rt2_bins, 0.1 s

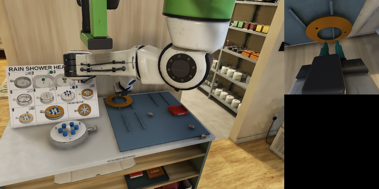R 935 -52 929, 64 -3 -77, 5 100 1, 25. Base. Camera -5 287 1463, 78 -41 -47, -43 -90 7

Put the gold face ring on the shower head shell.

0 128 127 126 128 128 128 188 128 128 128
